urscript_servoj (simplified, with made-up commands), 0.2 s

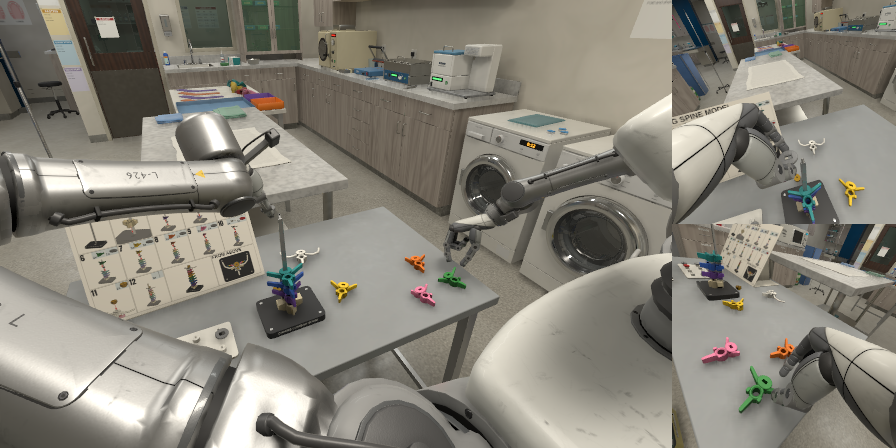R joints 85 87 -110 113 127 -20 -13, 559 -348 821, -18 30 -94, 86 51 0, 11, tips 15 31 135, 17 69 135, 7 47 80, -11 44 71. L joints 106 77 -99 127 65 -44 101, 636 152 1068, 4 -43 -90, -100 -7 -2, 10, tips 15 -32 134, 17 -68 135, 7 -47 76, -11 -45 67. Torso joints 630. Base. Camera 20 287 1394, 77 -37 -51, -43 -90 0
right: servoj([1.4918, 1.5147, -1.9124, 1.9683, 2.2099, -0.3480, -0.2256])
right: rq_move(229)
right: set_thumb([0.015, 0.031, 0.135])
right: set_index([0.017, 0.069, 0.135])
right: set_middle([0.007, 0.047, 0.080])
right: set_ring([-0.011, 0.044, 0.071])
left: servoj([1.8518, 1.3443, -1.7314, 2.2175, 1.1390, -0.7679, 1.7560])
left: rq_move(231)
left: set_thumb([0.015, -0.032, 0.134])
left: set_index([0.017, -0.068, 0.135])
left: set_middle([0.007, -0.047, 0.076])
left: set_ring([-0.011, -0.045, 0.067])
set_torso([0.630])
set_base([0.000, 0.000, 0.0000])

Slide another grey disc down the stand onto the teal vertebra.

right: servoj([1.4765, 1.5148, -1.9061, 1.9623, 2.2112, -0.3429, -0.2409])
right: rq_move(230)
right: set_thumb([0.016, 0.031, 0.135])
right: set_index([0.016, 0.069, 0.135])
right: set_ring([-0.011, 0.044, 0.072])
left: servoj([1.8501, 1.3437, -1.7319, 2.2166, 1.1379, -0.7668, 1.7559])
left: rq_move(255)
left: set_thumb([0.016, -0.036, 0.133])
left: set_index([0.017, -0.064, 0.134])
left: set_ring([-0.011, -0.044, 0.068])
set_base([0.000, 0.000, -0.0001])
